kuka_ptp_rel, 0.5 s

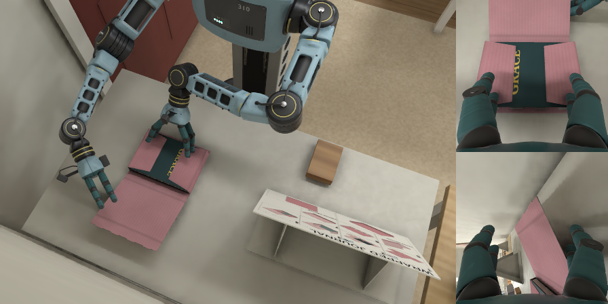R joints 61 21 -47 44 -72 46 -76, 730 -99 78, 54 76 -37, -9 -39 -92, 112, tips 19 -66 131, 19 66 131, -19 67 131, -19 -66 131. L joints 81 11 -95 105 -140 93 9, 486 -38 52, 64 4 -76, 7 -100 0, 112, tips 19 66 131, 19 -66 131, -19 -66 131, -19 67 131. Torso joints 624. Base. Camera 852 379 1155, -35 -20 -92, -45 89 -3

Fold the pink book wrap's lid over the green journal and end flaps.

R: PTP_REL {A1 5.39, A2 4.27, A3 0.10, A4 5.61, A5 2.87, A6 13.58, A7 5.12}
L: PTP_REL {A1 0.21, A2 -0.69, A3 -2.81, A4 2.12, A5 -5.31, A6 1.65, A7 3.65}
L: SET_ring({ring_x 0.0, ring_y -1.1, ring_z 0.1})
